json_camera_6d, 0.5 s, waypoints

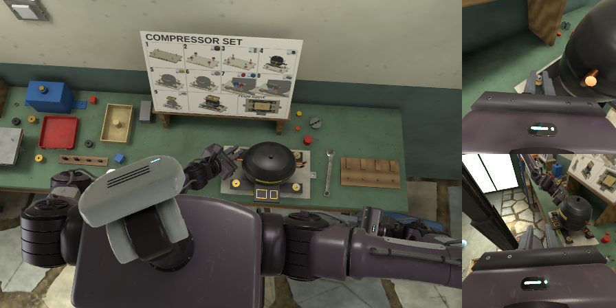R 273 187 1087, -89 -9 46, 26 -92 31, 24. L 21 -11 1359, 62 -38 69, 68 69 -23, 12. Base. Camera 1339, 0 -32 -95
{"right": {"position": [0.273, 0.187, 1.087], "rotation": [-0.389, -0.390, -0.835, 0.255, -0.916, 0.310], "gripper": 0.024}, "left": {"position": [0.021, -0.011, 1.359], "rotation": [0.389, -0.618, -0.683, 0.684, 0.690, -0.235], "gripper": 0.012}, "base": [0.000, 0.000, 0.000]}

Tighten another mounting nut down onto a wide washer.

{"right": {"position": [0.273, 0.187, 1.086], "rotation": [-0.389, -0.390, -0.834, 0.255, -0.916, 0.310], "gripper": 0.024}, "left": {"position": [0.021, -0.011, 1.359], "rotation": [0.472, -0.503, -0.724, 0.451, 0.844, -0.292], "gripper": 0.000}, "base": [0.000, 0.000, 0.000]}
